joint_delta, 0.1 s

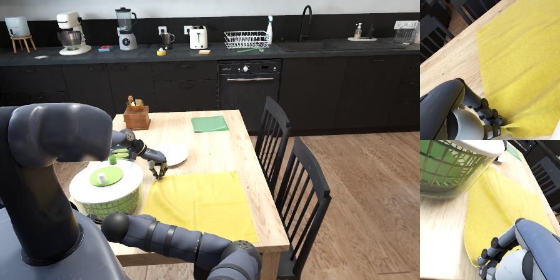R joints 63 -15 -97 106 -157 100 -90, 309 215 780, 7 3 -100, 91 40 7, 0, tips 15 37 124, 24 46 124, 6 46 124, -10 43 58, -22 41 52. L joints 76 71 -93 73 118 -43 -47, 572 465 767, 2 -1 -100, -83 56 -2, 0, tips 15 -38 125, 24 -49 125, 8 -51 126, -10 -43 56, -22 -41 51. Torso joints 580. Camera -8 -354 1488, 65 58 -49, 66 -75 -1

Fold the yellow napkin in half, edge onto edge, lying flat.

R500500500501500500500500t501505498i499497498m500499499r500499499l500500500 L512505504509489489514501t502480493i497508497m498509495r500500500l501500500
